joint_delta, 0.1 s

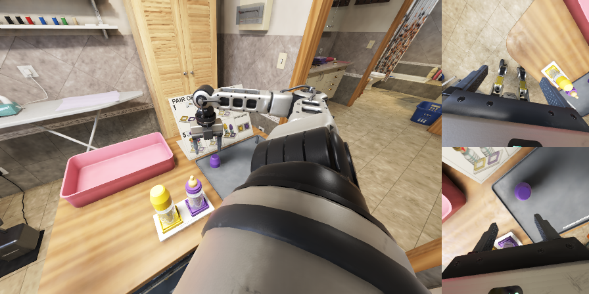R joints -34 82 33 111 -96 91 -112, 329 -454 135, 0 1 -100, -78 -62 0, 77. L joints 113 22 -91 97 112 -94 76, 401 43 305, 0 0 -100, 0 -100 0, 110. Torso joints 481. Base. Head -63 39. Camera 79 -76 506, 36 -70 -62, -89 -45 0

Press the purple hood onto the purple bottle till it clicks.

R472485487423474454417496 L500500500500500500500500 B500500500
